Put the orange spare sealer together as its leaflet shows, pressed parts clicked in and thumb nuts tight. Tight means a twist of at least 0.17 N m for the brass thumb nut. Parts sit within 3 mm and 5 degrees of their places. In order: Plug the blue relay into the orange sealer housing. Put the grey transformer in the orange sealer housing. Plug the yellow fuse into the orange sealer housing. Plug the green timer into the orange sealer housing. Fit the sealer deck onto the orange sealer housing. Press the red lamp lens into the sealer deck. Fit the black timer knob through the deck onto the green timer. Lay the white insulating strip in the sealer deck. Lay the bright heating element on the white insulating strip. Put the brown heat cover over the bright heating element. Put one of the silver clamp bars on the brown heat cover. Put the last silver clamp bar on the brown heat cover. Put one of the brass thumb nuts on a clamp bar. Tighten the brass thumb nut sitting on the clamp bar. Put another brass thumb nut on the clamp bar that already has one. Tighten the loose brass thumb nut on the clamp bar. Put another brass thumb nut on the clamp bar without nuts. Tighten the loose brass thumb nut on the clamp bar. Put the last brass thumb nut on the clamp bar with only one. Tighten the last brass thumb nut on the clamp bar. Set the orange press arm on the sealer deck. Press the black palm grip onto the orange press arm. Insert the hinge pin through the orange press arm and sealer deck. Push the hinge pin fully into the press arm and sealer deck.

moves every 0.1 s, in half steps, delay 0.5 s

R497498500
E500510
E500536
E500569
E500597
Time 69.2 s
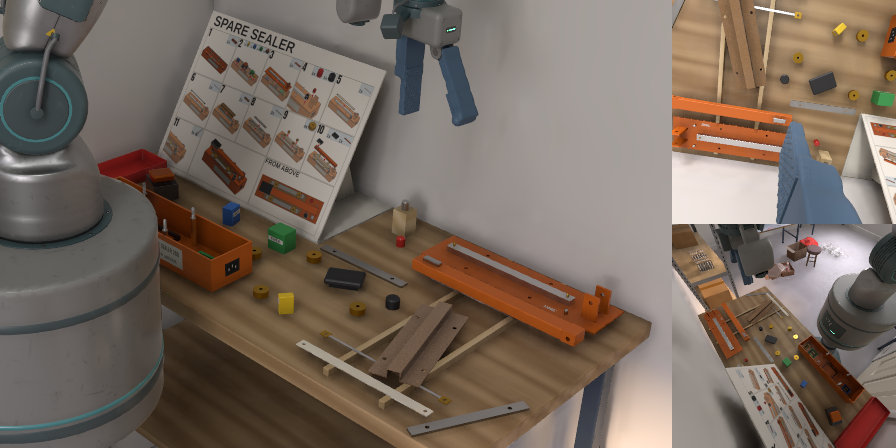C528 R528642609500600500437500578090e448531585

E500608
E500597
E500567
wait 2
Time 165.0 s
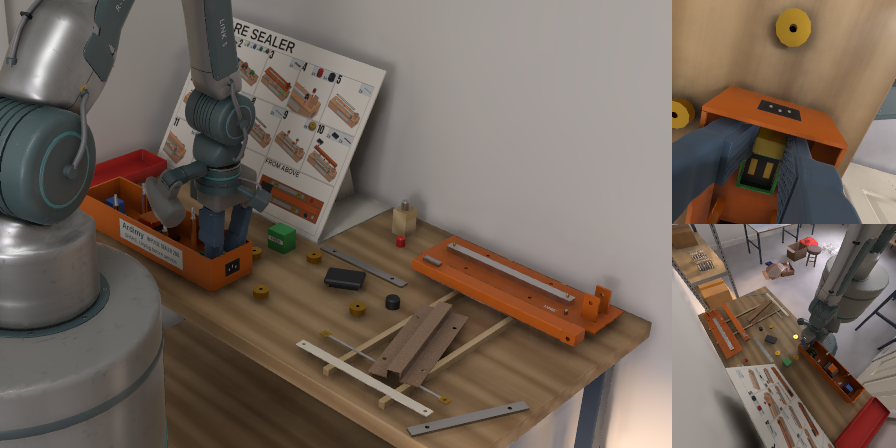C528 R459713621496600504433500426020e449558593

R500490497
R500490497
hold
hold
hold
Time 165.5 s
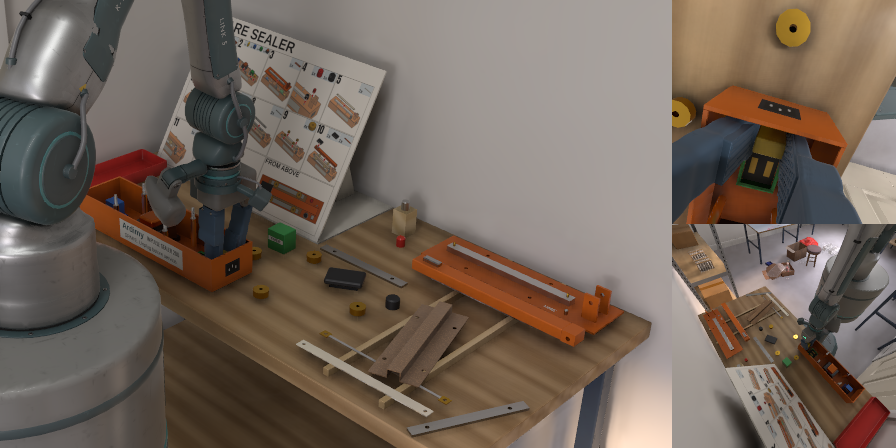C528 R459713621496600503432500426020e449557593

R499500499
R499502499
R500504497
R500506497
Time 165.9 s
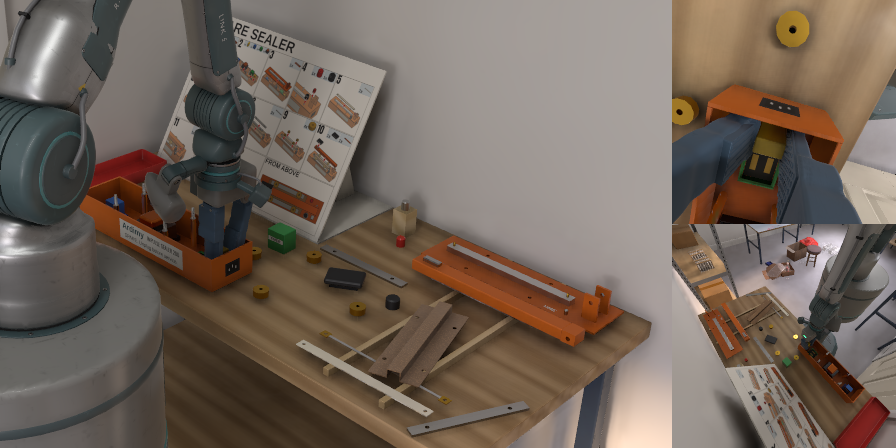C528 R459712621496600503432500426020e449556592

R500506497
R500508497
R500508497
R500510497
R500512497
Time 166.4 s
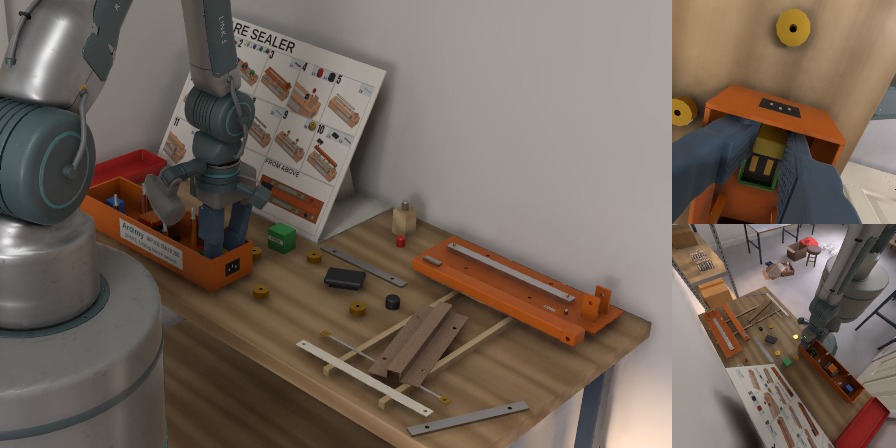C528 R459713621496600503433500426020e449557593

R500514497
R500512497
R500512497
hold
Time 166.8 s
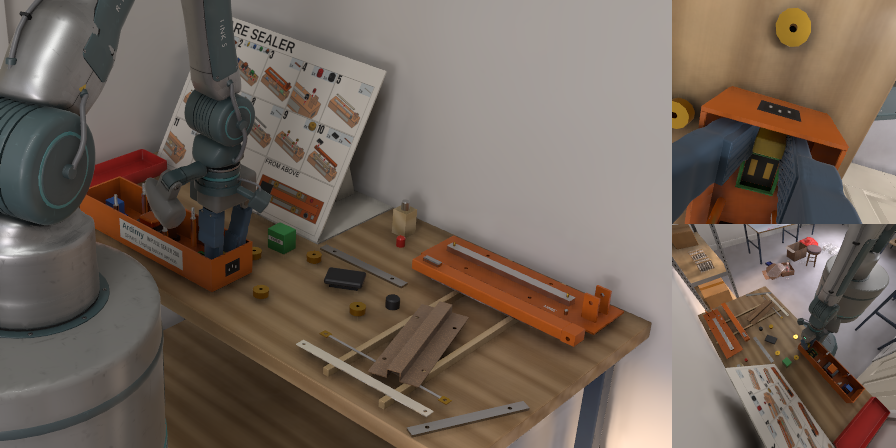C528 R459714621496600504433500426020e449558594

hold
R500506497
R500500497499500501514
R500498497500500500504
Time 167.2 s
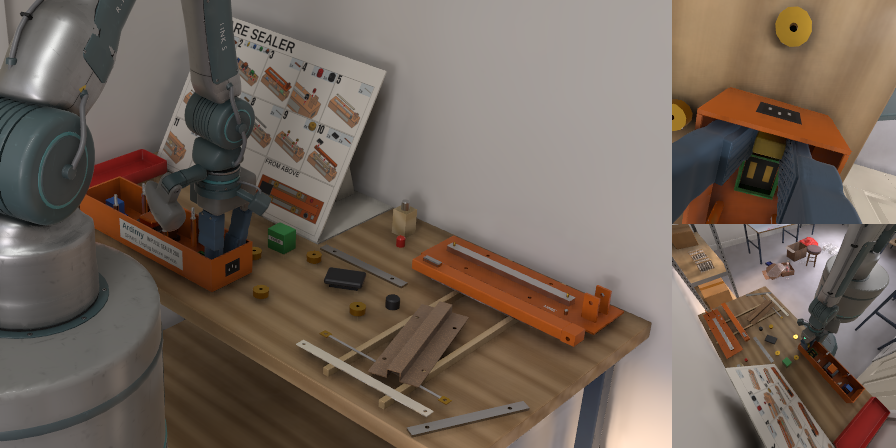C528 R459715621496600504433501426020e450559595

hold
R501496501
hold
R501494501
R503490500
hold
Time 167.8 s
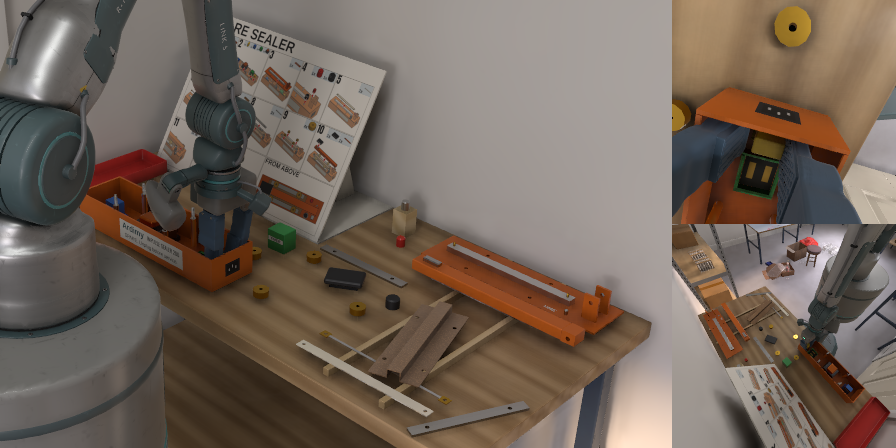C528 R459715620496600504433500426033e449559594

R500494497
hold
R499498499500500500475
hold
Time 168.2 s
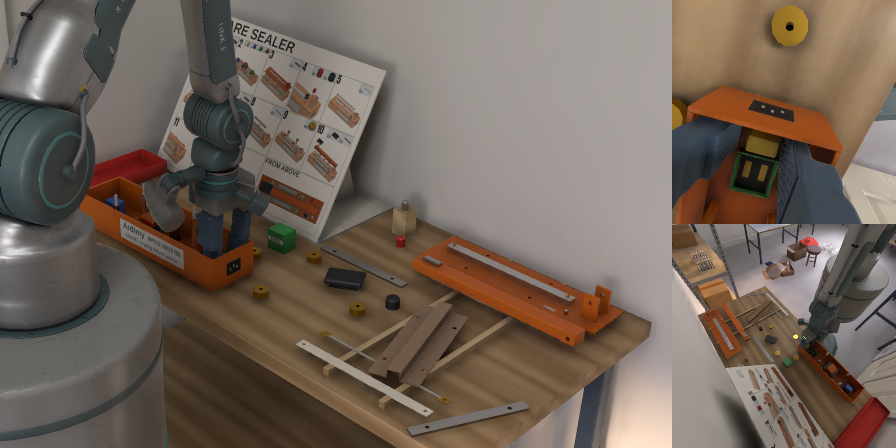C528 R459715621496600504433500426029e449559594

hold
hold
hold
hold
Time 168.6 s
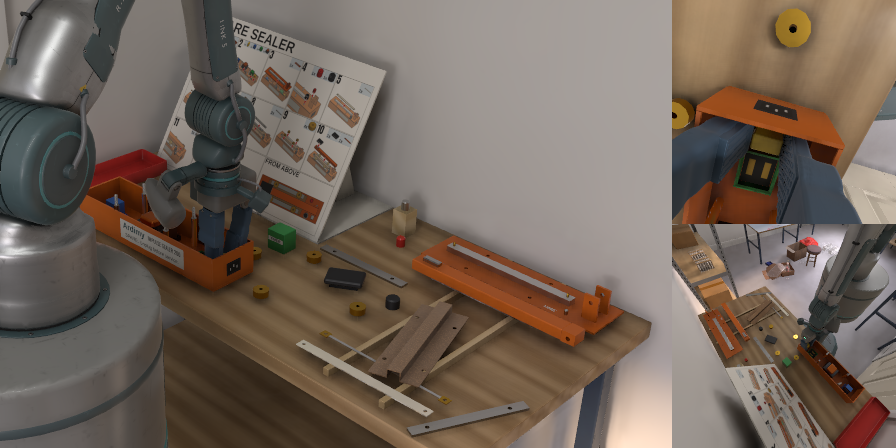C528 R459714621496600504433500426022e449558594

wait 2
R499500496
R499504496
R499508496
R499510496
R499514496
R499516496
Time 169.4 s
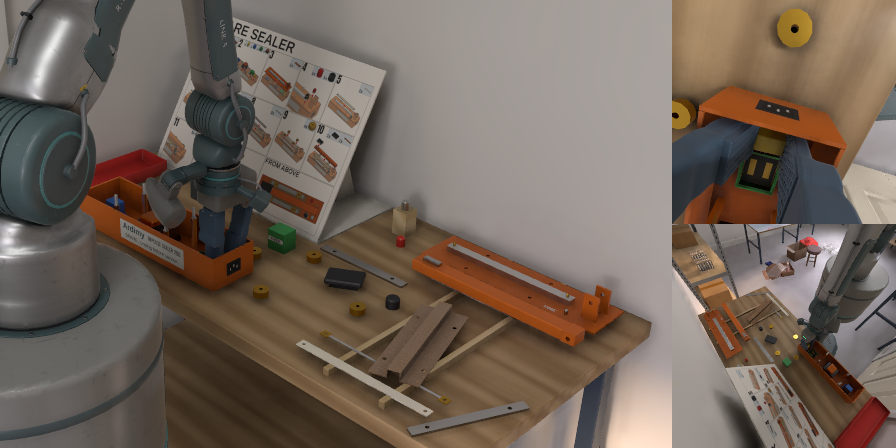C528 R459714621497600504433500426020e449558594

R497516494
R497516494
hold
hold
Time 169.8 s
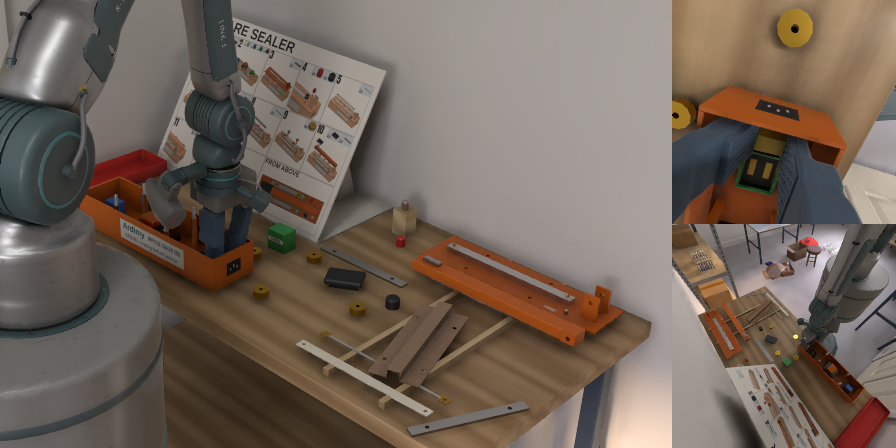C528 R459714621497600504433501426020e449558594

R497514494
R497512494
R497508494
R497504494
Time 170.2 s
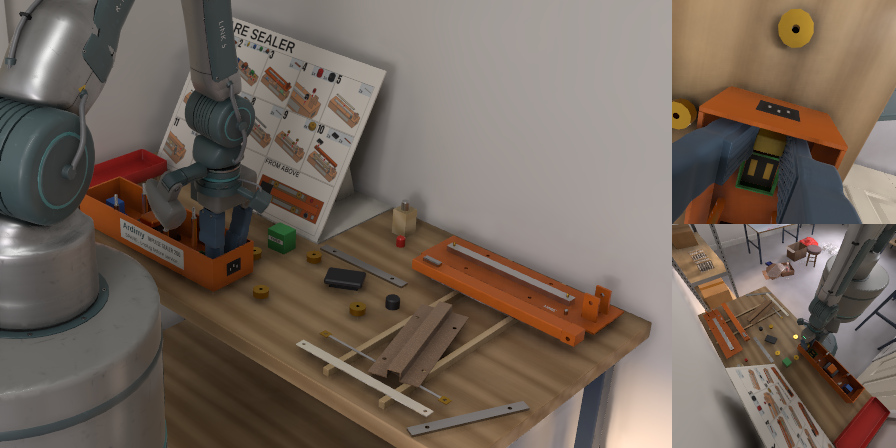C528 R459714621497600504433501426020e449558594

R497500494
R497496494
R497494494
hold
R497492494
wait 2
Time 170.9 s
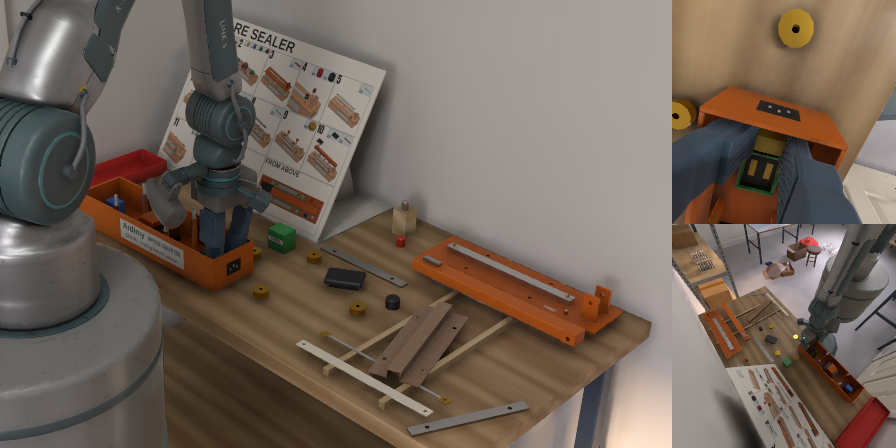C528 R459714621496600504433500426020e449558594

hold
R499498496
R499502496
R499506496
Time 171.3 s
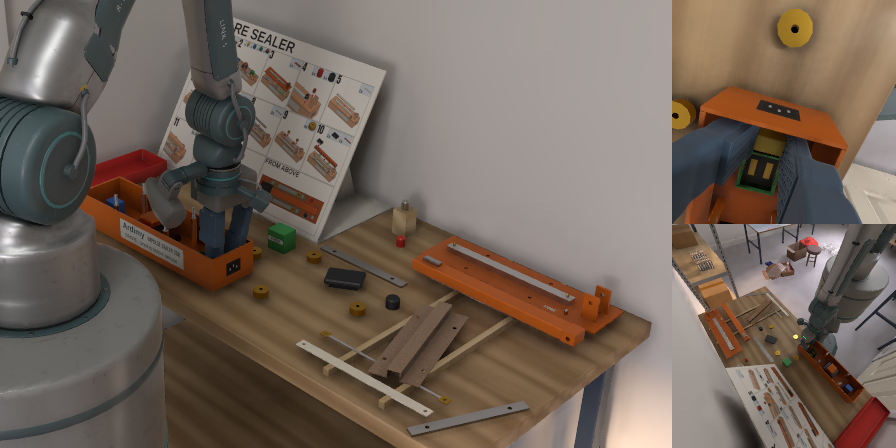C528 R459714621496600504433500426020e449558594

R499510496
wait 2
R497504497
R497500497
R497498497
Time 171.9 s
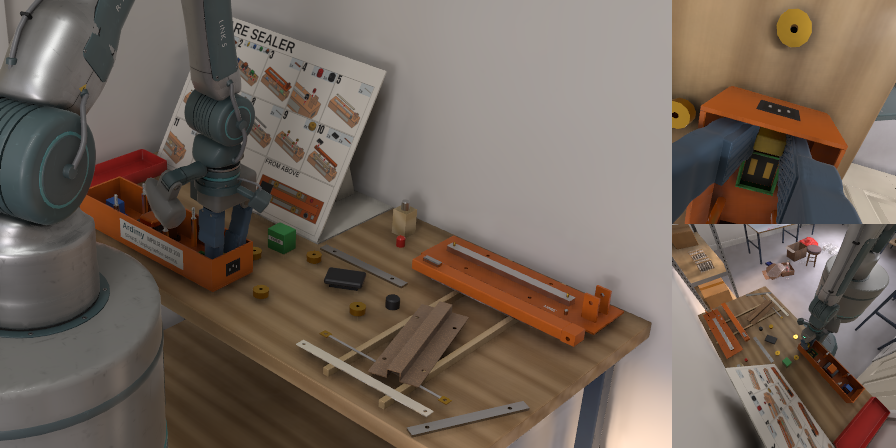C528 R459714621497600504433501426020e449558594

hold
hold
R499498496500500500514
R499498496500500500504
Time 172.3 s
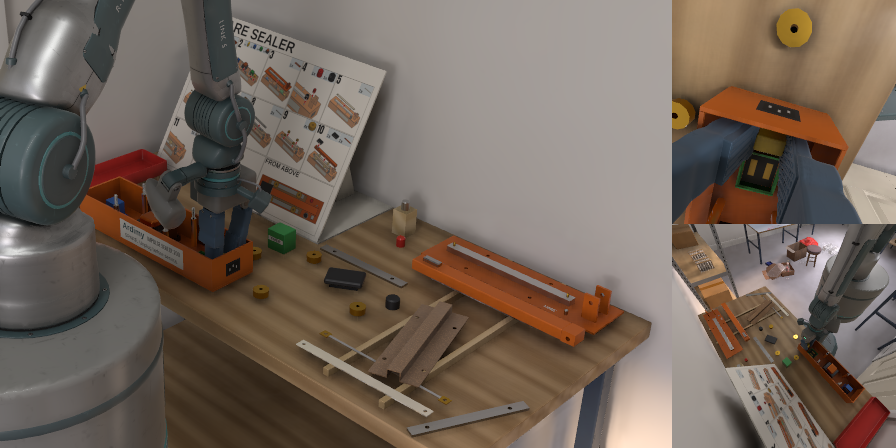C528 R459714621497600504432501426020e449558594

hold
R499498499
R500498500
hold
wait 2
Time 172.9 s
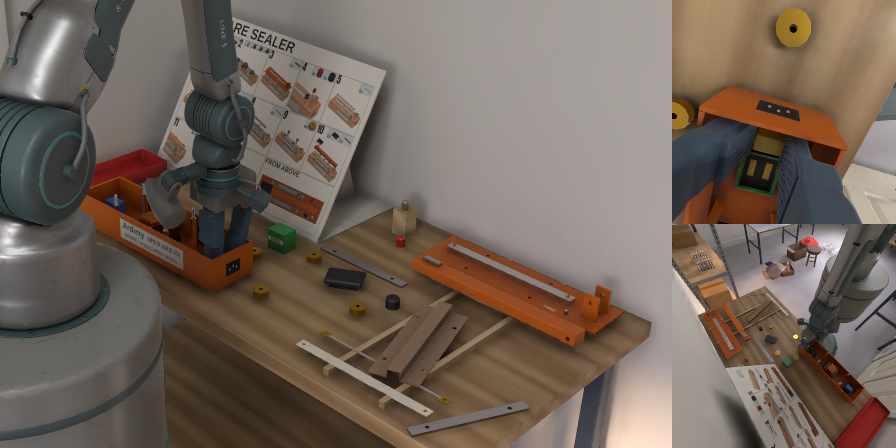C528 R459714620496600503433500426033e449558594

R500498497
hold
hold
R500494497
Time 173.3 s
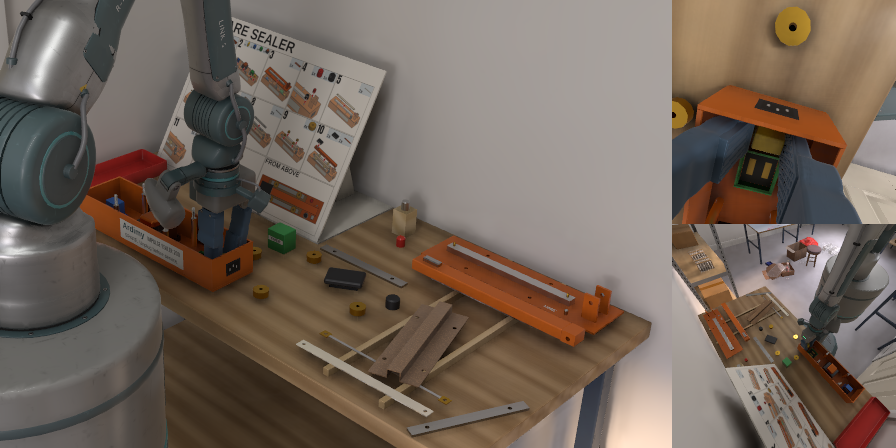C528 R459714621497600503433500426024e449558594

R500488497
R500478497
R499470499
R499456499497500497500
R499446499496498496505
R506446503496492496500
R512458508496482496500
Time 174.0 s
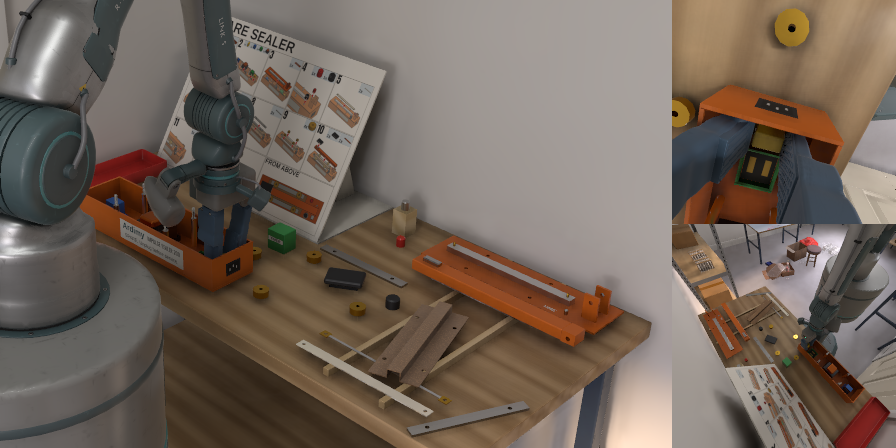C528 R459712621497600504432500426024e449557593

R520476514497472497500
R524490517499466498503
R524496517500466500500
R522496517500466500503
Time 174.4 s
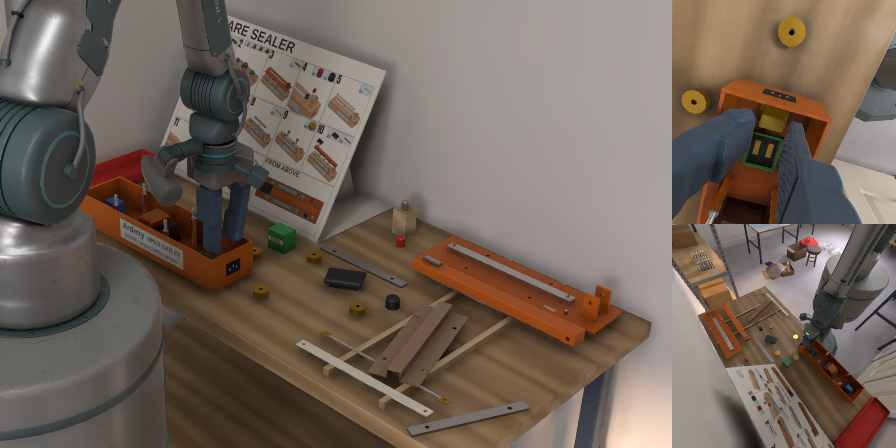C528 R459702621499600502434500425029e444550587

R523496517500464500500
R524496518500464500503
R524496517500466500500
R524496516502466499504
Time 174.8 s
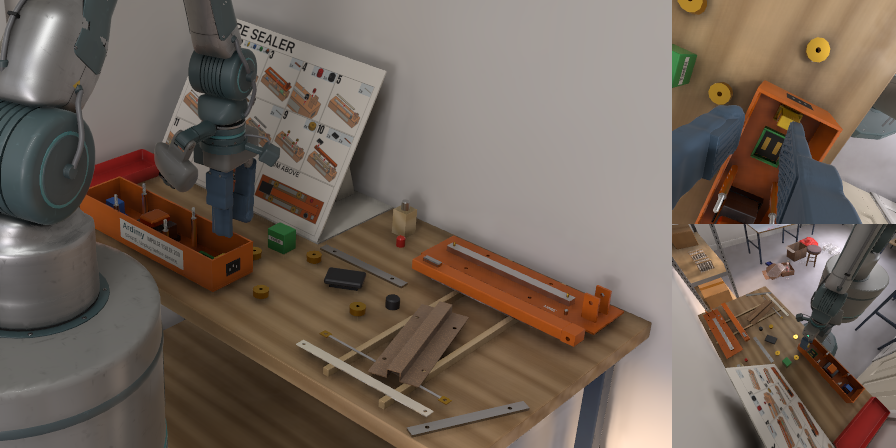C528 R463699624500600500450500414032e445549586

R525494517502464500500
R525494516500464500500
R524496517500464500500
R525498517500466498503
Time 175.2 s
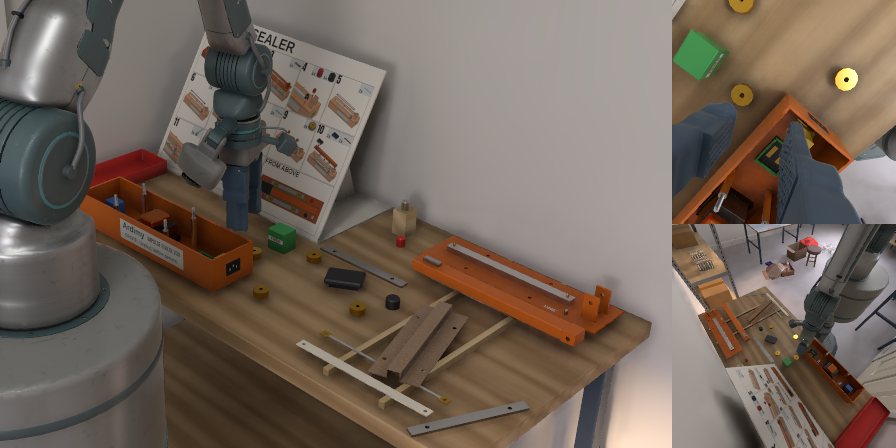C528 R468699629499600500476500403038e448551588

R524498518502466498500
R523500518502466500500
R522502515500466500500
R523504517500464500500
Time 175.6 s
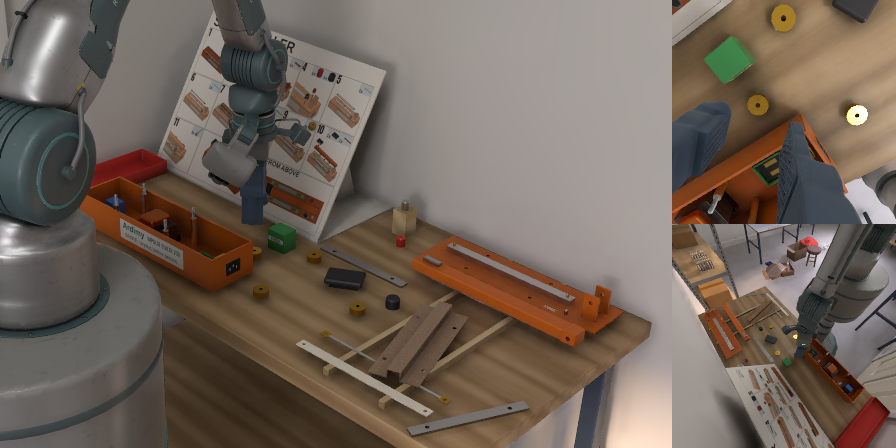C528 R474699633499600500502500400042e450553588

R522504518500464500500
R523504519501464498500
R523502518501466498500
R521504517503466499500
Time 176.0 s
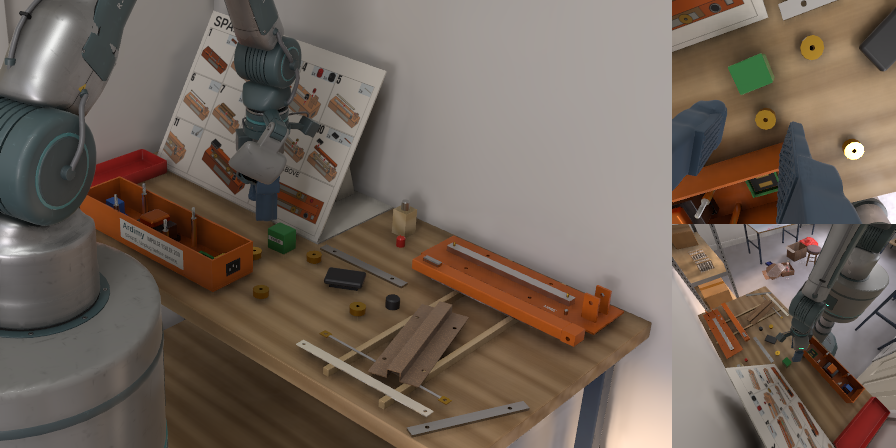C528 R479699637499600500527500404045e452556590

R520508517502466501500
R520514513500466500500
R512522507500472500500
R504526501501480498500
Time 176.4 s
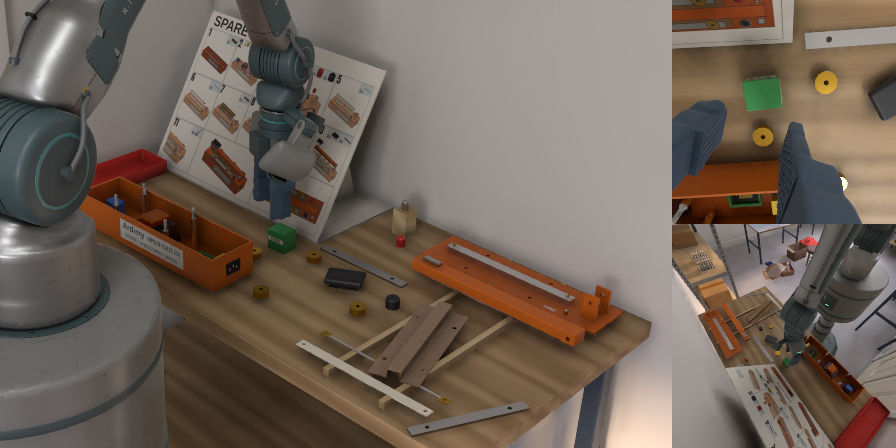C528 R483700641500600500551500414045e455559592

R499516499
R499504499
hold
hold
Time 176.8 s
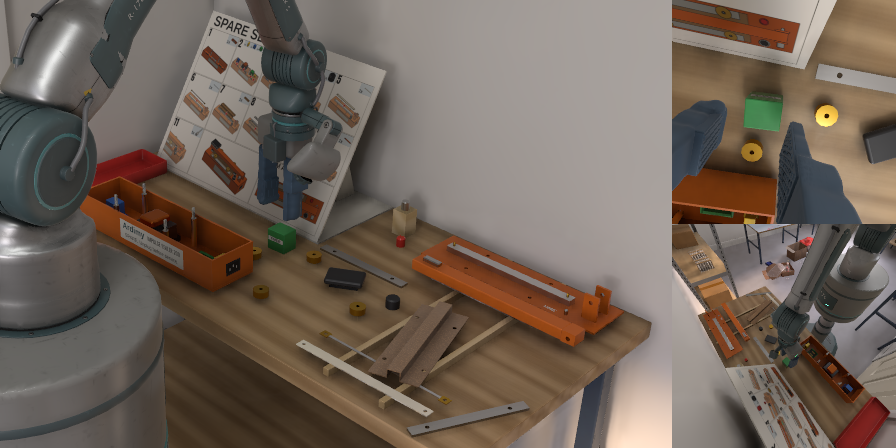C528 R487704645499600500569500428045e457564594

R500502500500498500503
R500508500500496500503
R499516501500494500503
R500522500500496500494
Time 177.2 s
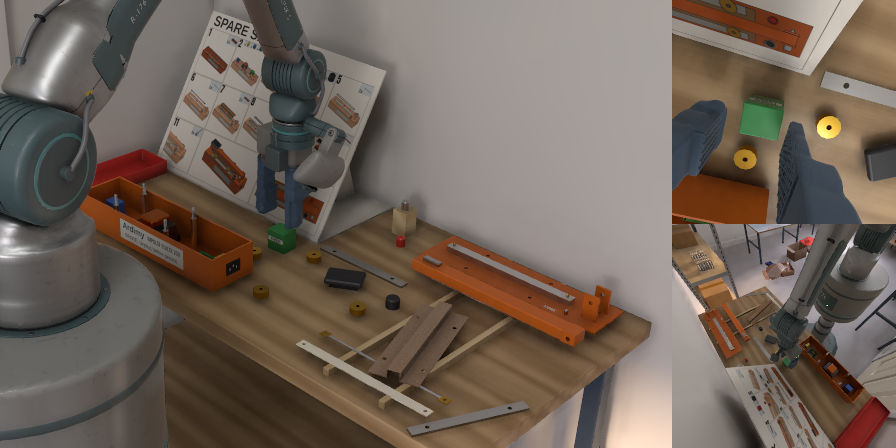C528 R487706645500600500572500431045e458565595

R500526500
R500528497
R500522497
R500514497
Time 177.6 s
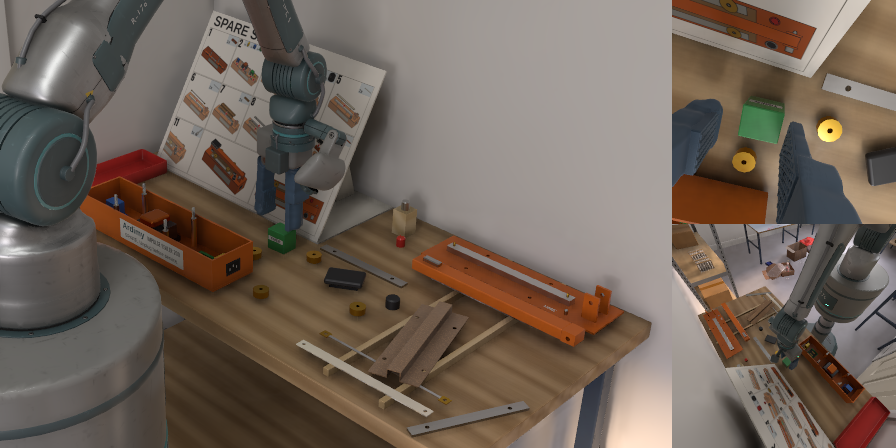C528 R487708645500600500574500433048e458567597

R499506499
hold
hold
hold
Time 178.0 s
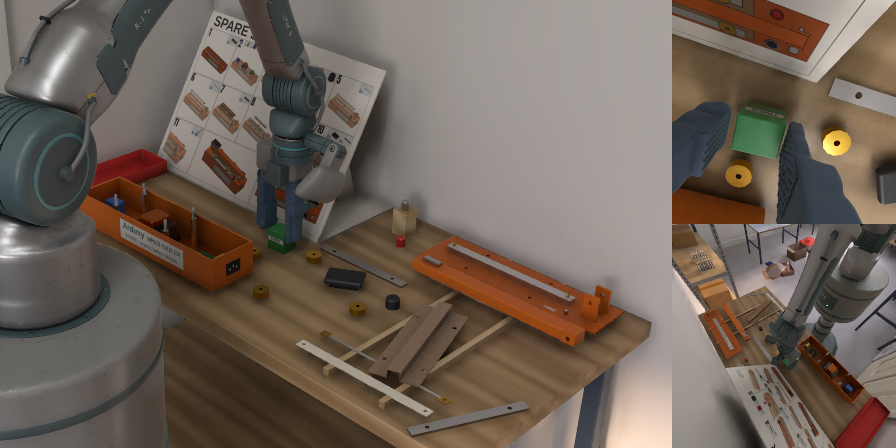C528 R487714645500600500574500433042e459571599

R500498497500498500460
R499498499500498500460
R499498499500500500460
hold
hold
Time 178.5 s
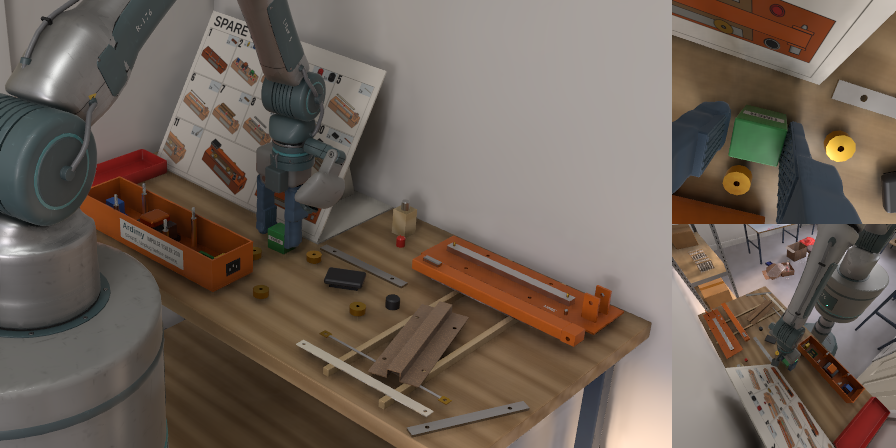C528 R487715646500600500574500433042e460572599

R500496497
hold
hold
hold
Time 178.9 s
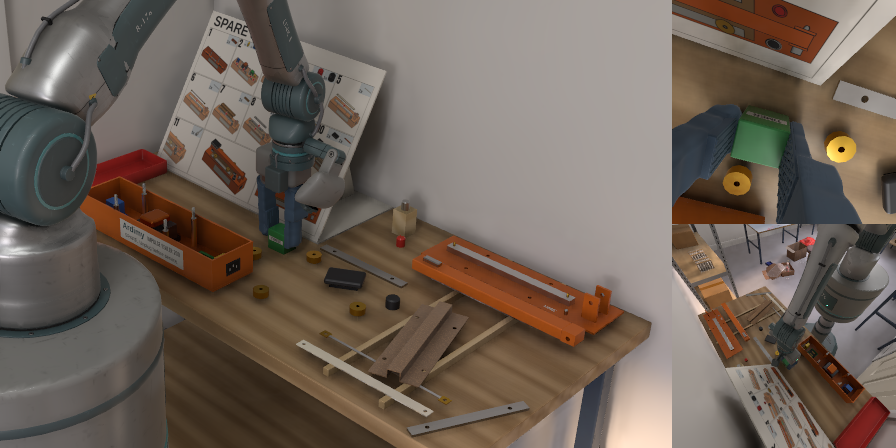C528 R487715646500600500575500433034e459572599

R500482497
R500466497
R500448497
R496440496
R485436489
R470444478
R449460467
R431476459501502501500
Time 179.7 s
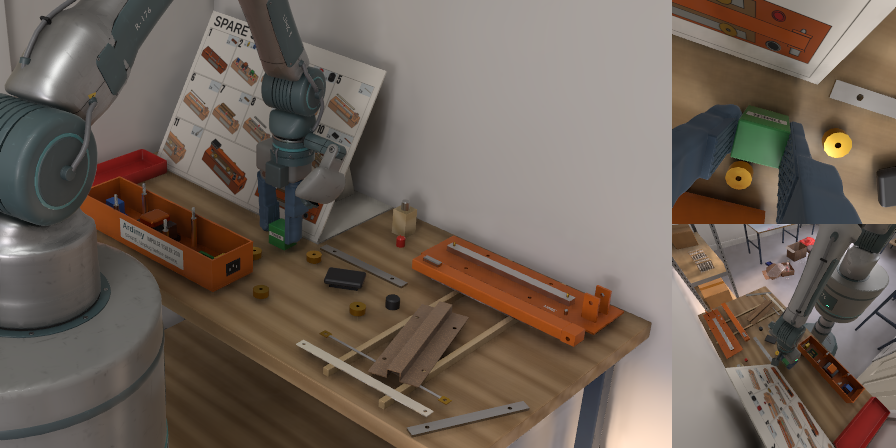C528 R487712646500600500575500433034e459570598

R420484453
R420486453500502500500
R422494452
R426502454
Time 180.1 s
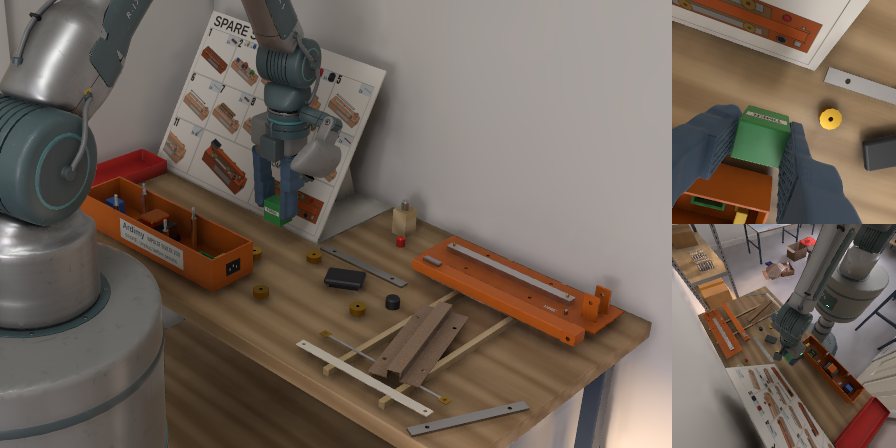C528 R483700643500600500575500433034e453558592

R444518462
R464528473
R482534484
R495530494
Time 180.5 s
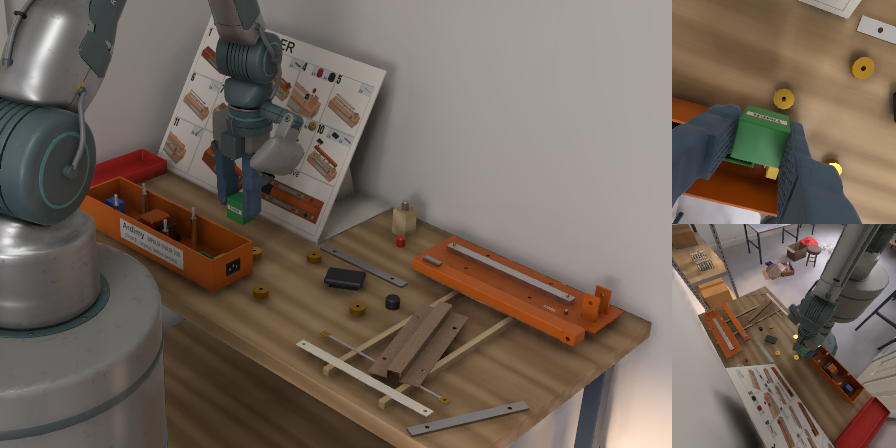C528 R469697635500600501574500433034e446552589

R499528496
R500526497
R500522497
R499514499
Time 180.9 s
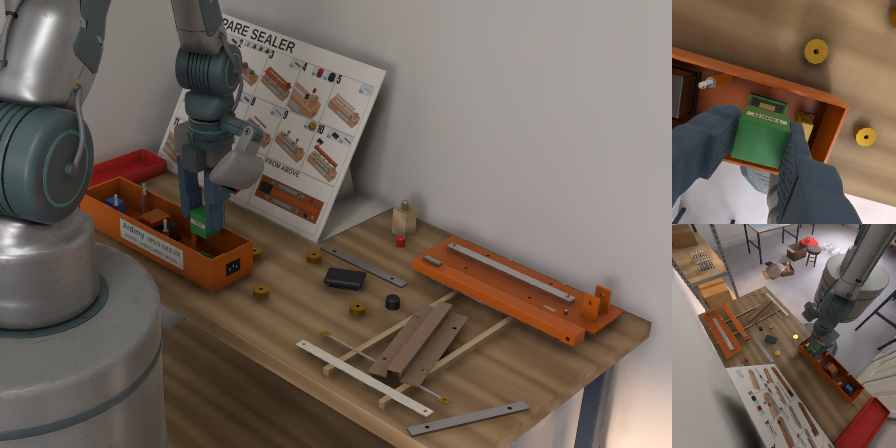C528 R456702627500600500574500432034e441551590

hold
hold
hold
R500498497
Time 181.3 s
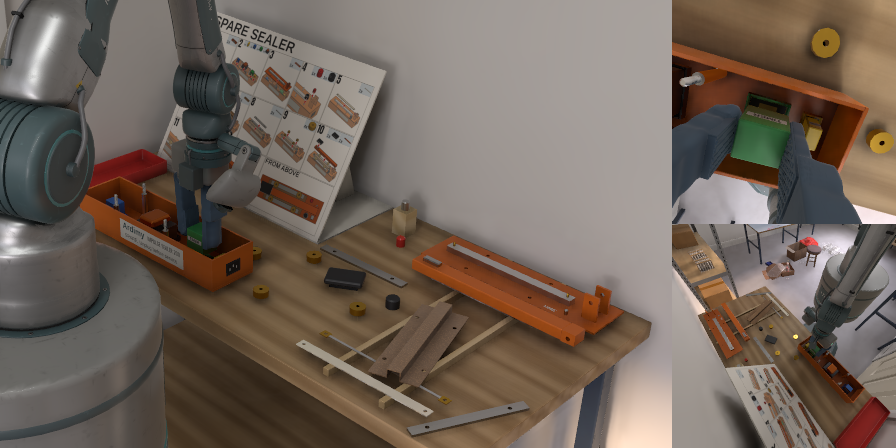C528 R456707627500600500574500433034e443555593

hold
hold
R500500500
R500502500
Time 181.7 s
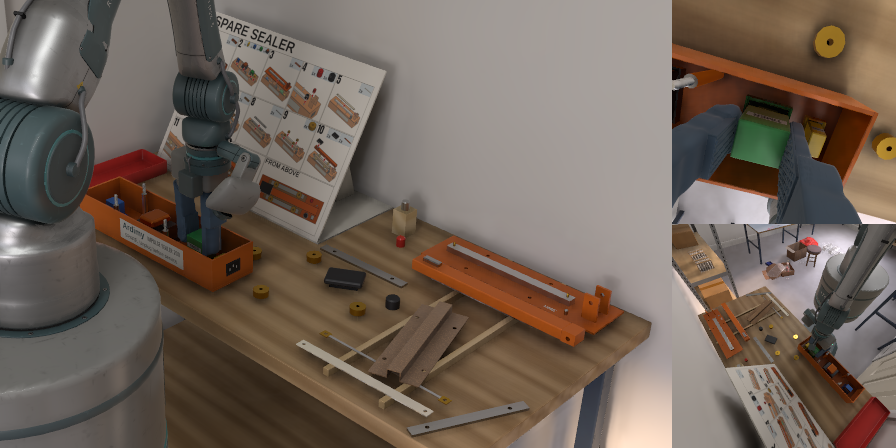C528 R456710627500600500574500432034e443556595

R500504500
R500504500
R499506499
R500506497
R500506497
R500506497
hold
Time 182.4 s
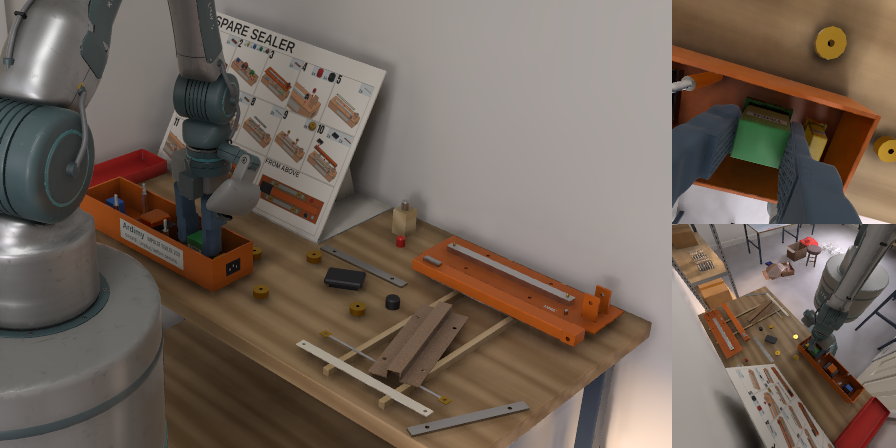C528 R456710628500600500574500432034e443557595

R500504497
hold
hold
R500504497
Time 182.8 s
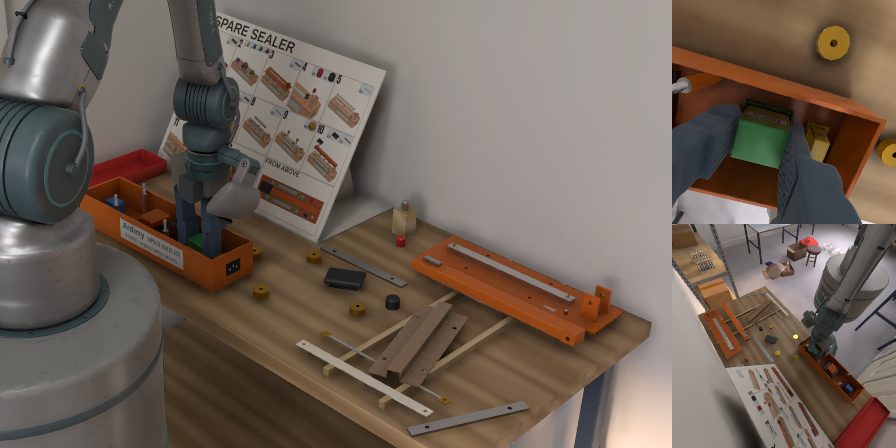C528 R456712628500600500574500433034e444558596

R500506497
R500510497
R500512497
R500512497
R500514497500500500500
R500516497
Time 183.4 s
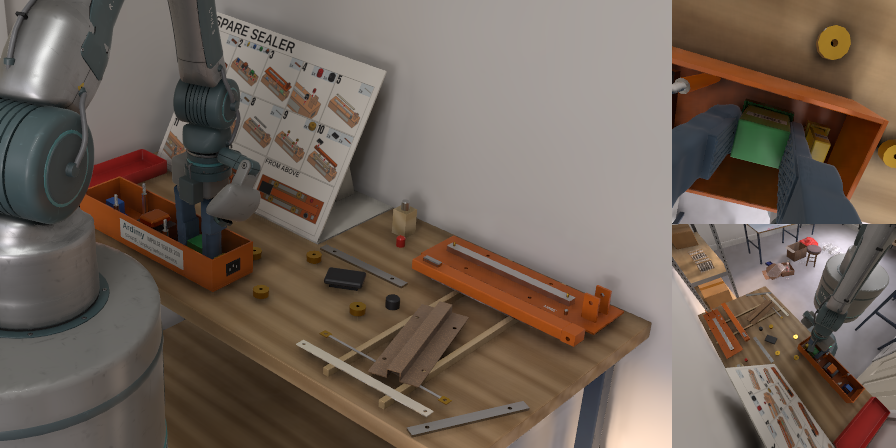C528 R456712628500600500574500432034e444559597

R500518497
hold
hold
R500516497
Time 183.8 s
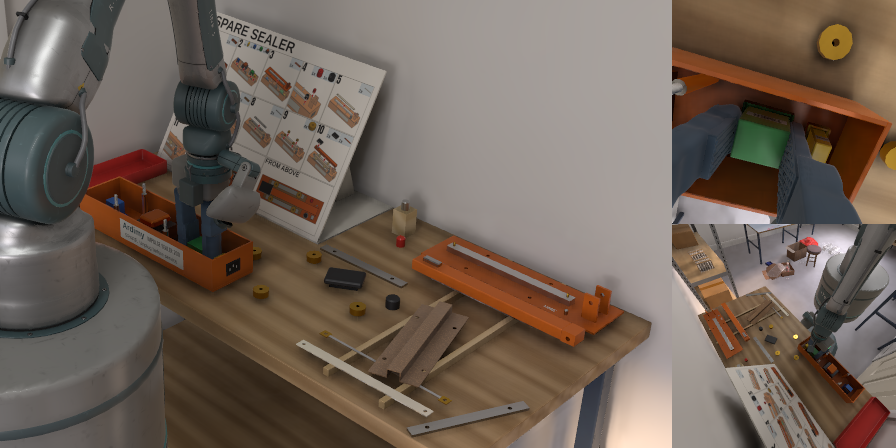C528 R456713628500600500574500432034e444559597

R500512497
R500508497
R500504497
R500500497
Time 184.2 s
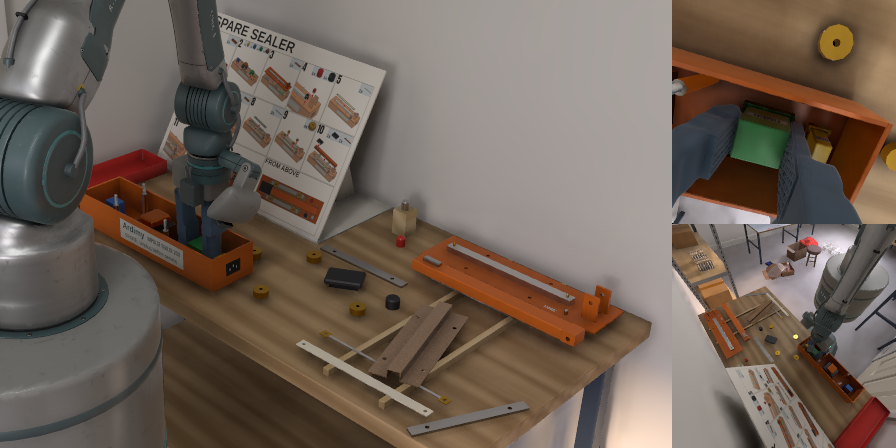C528 R456713628499600500574501433034e444560597

R500496497
R500494497
hold
hold
R500492497
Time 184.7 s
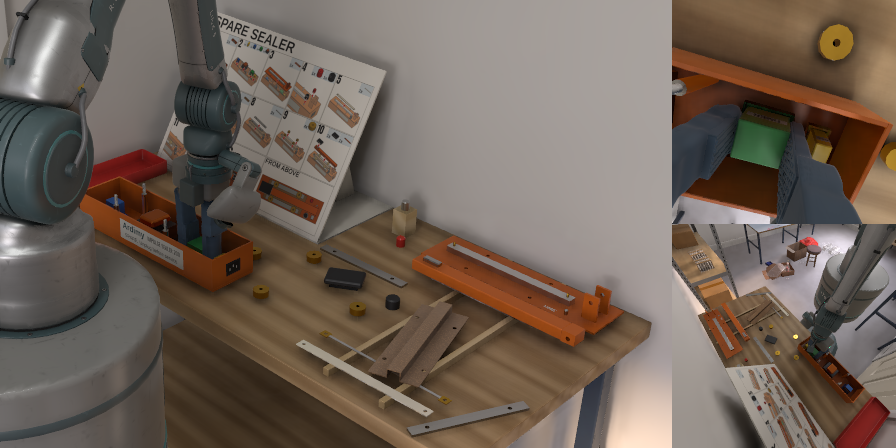C528 R456713628499600500574500433034e444559597

R500490497
hold
hold
hold
hold
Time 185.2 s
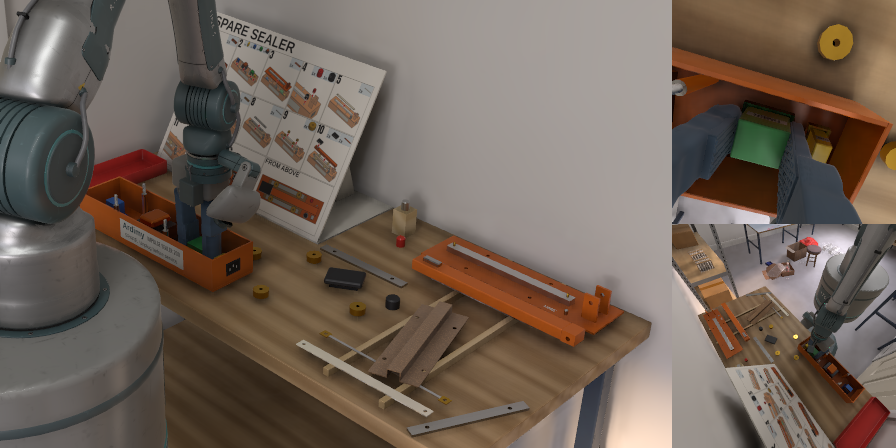C528 R456713628500600500574500432034e444559597

R500492497
hold
hold
R500492497
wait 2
R500490497
R500486497
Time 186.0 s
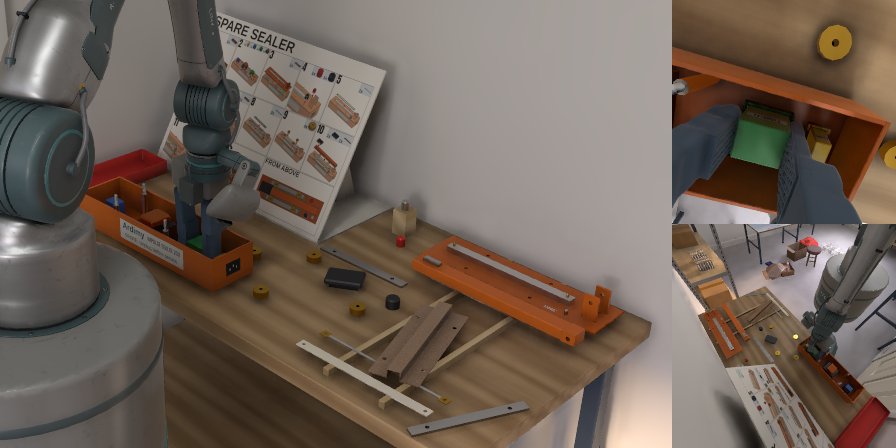C528 R456713628500600500574500432034e444559597

R500484497
R500488497
R500494497
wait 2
R499500499
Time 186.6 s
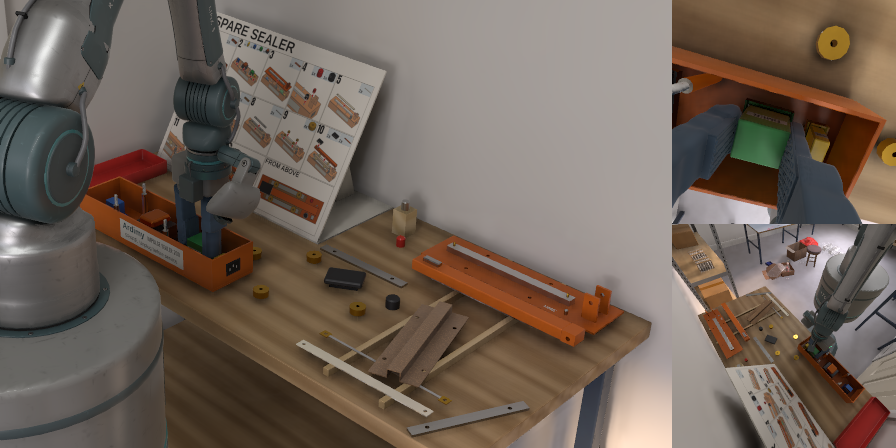C528 R456711628500600500574500432034e444558596

R500502497
R500504497
R500506497
R499508499
R500510497
R500510497
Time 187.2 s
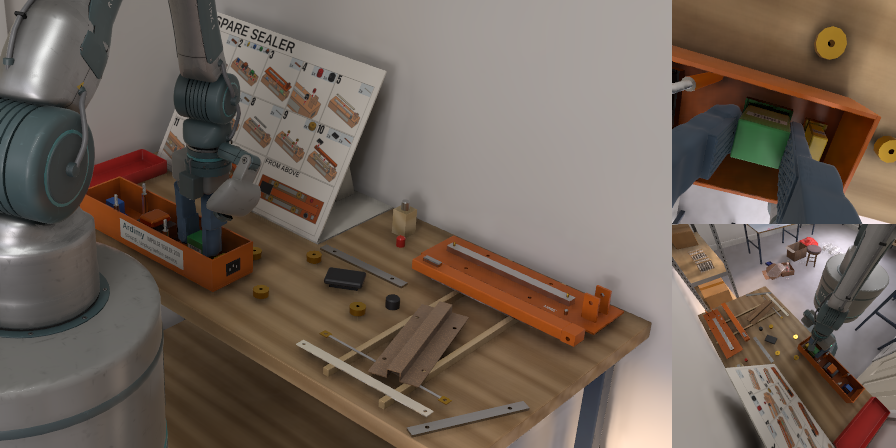C528 R456711628500600500574500432034e443557596

R500512497
R500514497
R500514497
R500516497
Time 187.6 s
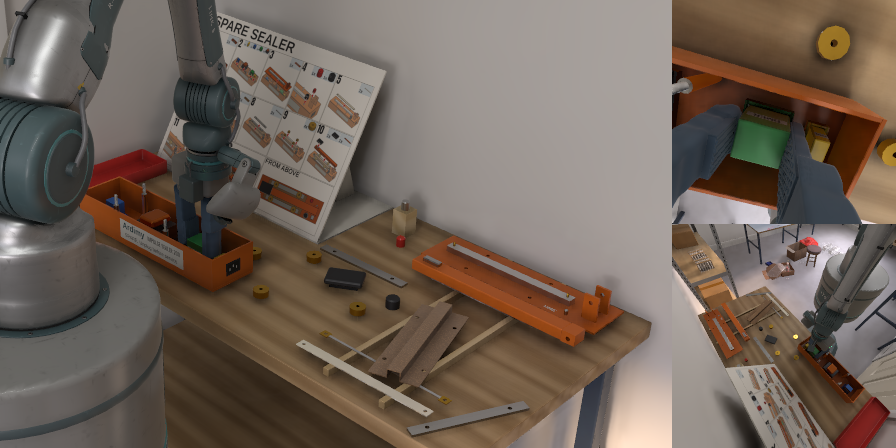C528 R456712628500600500574500432034e444558596

R500518497
hold
hold
R500514497
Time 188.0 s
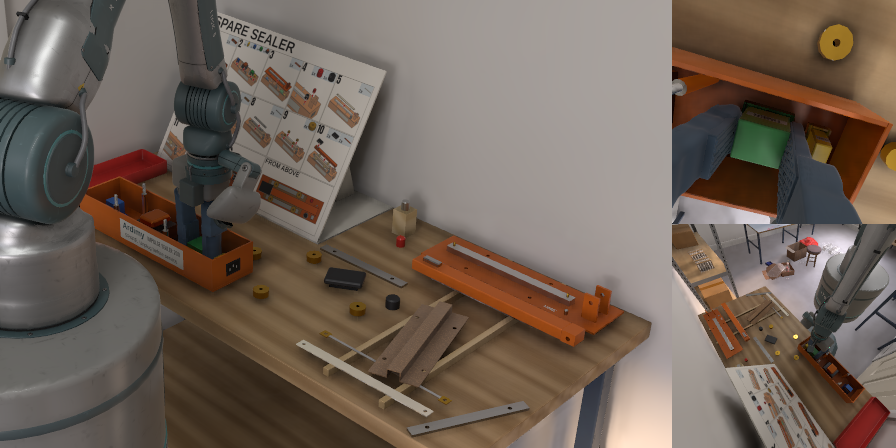C528 R456713628499600500574501433034e444559597

R500512497
R500506497
R500502497
R500498497
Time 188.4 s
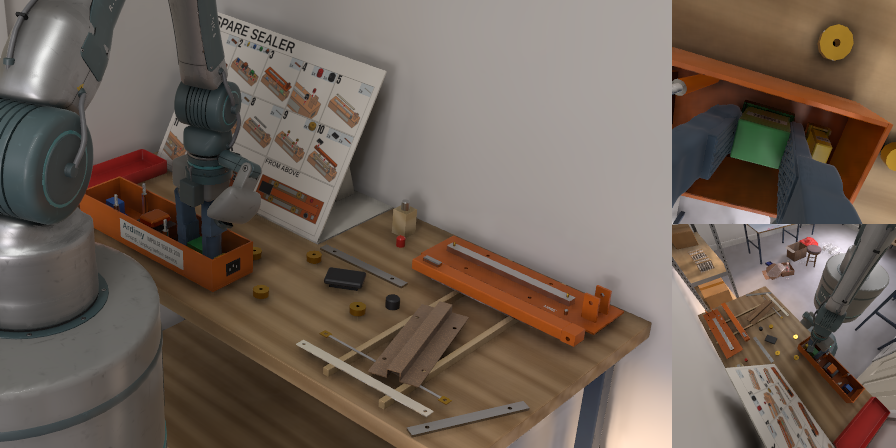C528 R456713628499600500574501433034e444560597

R500496497
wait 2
R500496497500500500514
R500496497500500500505
R502496496
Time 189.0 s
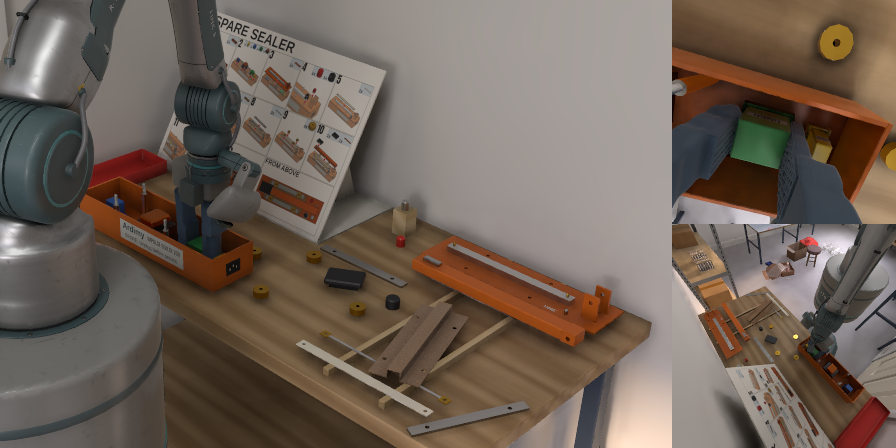C528 R456713628500600500574500433034e444559597

hold
hold
hold
hold
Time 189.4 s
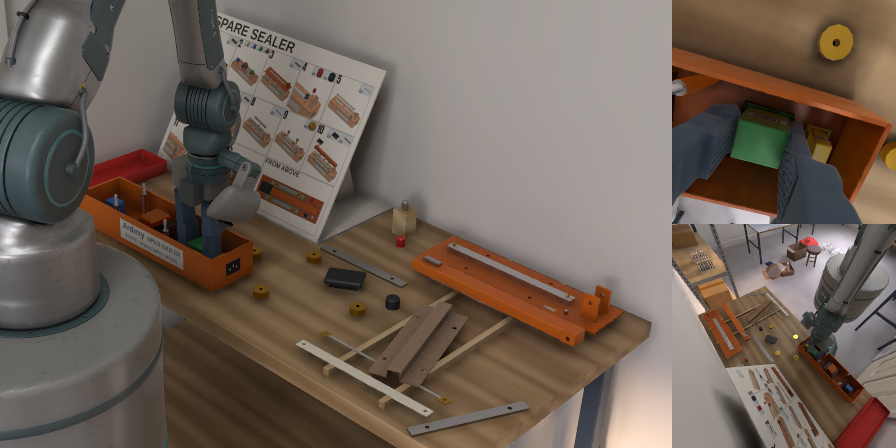C528 R456713628499600500574500433048e444559597

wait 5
R499488499
R497476497
R499462496
R500454497
R501444499
R499438499
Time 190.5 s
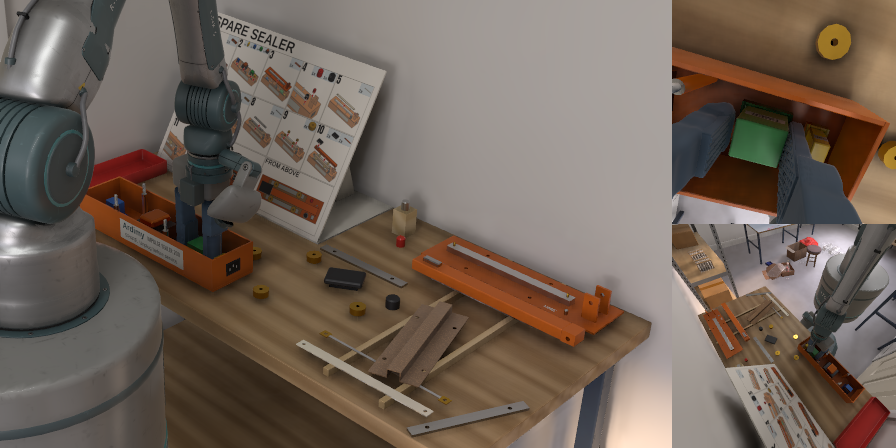C528 R456713627500600500574500433039e444559596

R500444497
R500458497
R500478497
hold
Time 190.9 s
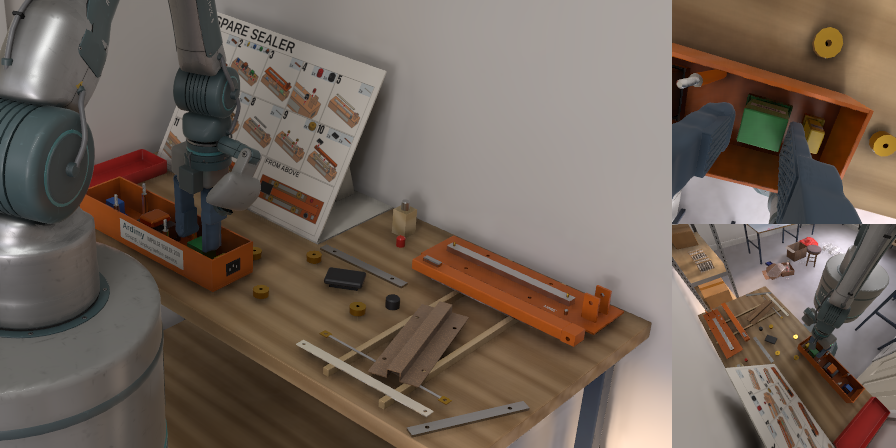C528 R456705627500600500574500433039e442552591

hold
R517498492500510500500
R539496486500520500503
R564496480500530500500
